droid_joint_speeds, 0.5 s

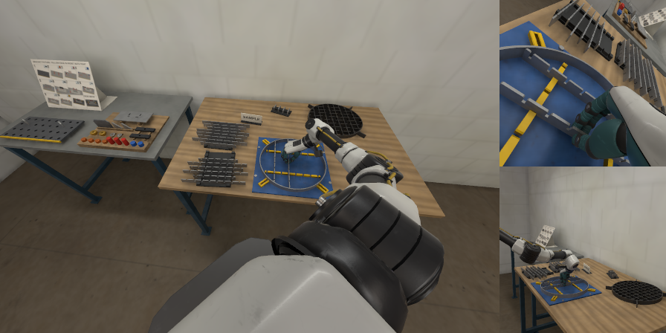R joints 2 59 67 99 -66 -76, 363 -554 29, 3 2 -100, 72 69 4, 0, tips 15 40 125, 23 54 125, 7 55 125, -10 43 56, -22 42 51. Torso joints 453. Base. Head -38 52. Camera 49 -53 698, 48 -38 -79, -62 -79 0

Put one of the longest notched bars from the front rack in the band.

[0.00, 0.00, 0.00, 0.00, 0.00, 0.00, 0.85, -0.003, -0.032, 0.005, 0.002, 0.021, 0.003, 0.001, 0.021, 0.004, 0.001, -0.004, 0.008, 0.000, -0.003, 0.004, 0.000, 0.000, 0.000, 0.000, 0.00, 0.00]
